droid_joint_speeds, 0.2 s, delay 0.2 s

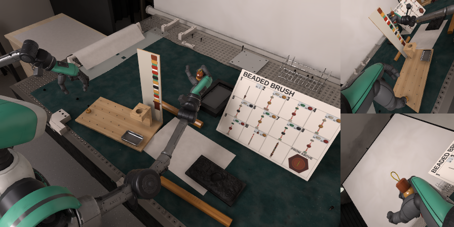R joints 80 11 -42 41 -139 -24 -96, 841 -98 1096, 53 79 33, 68 -62 39, 18, tips 16 8 124, 20 42 64, 6 40 65, -14 38 64, -19 22 70. L joints 129 79 -84 127 98 -77 24, 447 220 1034, 0 0 -100, -89 46 0, 56, tips 15 -11 124, 24 -82 125, 6 -82 125, -10 -40 66, -21 -39 59. Torso joints 155. Base. Camera 116 -598 1706, 52 47 -72, 66 -75 -1

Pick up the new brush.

[0.00, 0.00, 0.00, 0.00, 0.00, 0.00, 0.00, 0.85, 0.000, 0.000, 0.000, 0.000, 0.000, 0.000, 0.000, 0.000, 0.000, 0.000, 0.000, 0.000, 0.000, 0.000, 0.000, 0.00, 0.00, 0.00, 0.00, 0.00, 0.00, 0.00, 0.42, 0.000, 0.000, 0.000, 0.000, 0.000, 0.000, 0.000, 0.000, 0.000, 0.000, 0.000, 0.000, 0.000, 0.000, 0.000, 0.000, 0.000, 0.000, 0.00]
